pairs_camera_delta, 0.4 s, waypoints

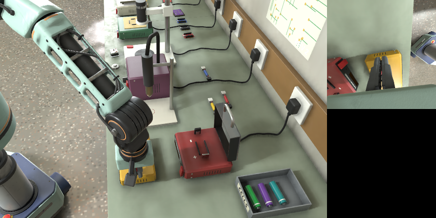R -69 187 722, 1 72 70, -99 12 -11, 3. Camera 691, -1 -71 -70

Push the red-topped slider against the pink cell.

position x=+0 y=-4 z=+4 grip=+4
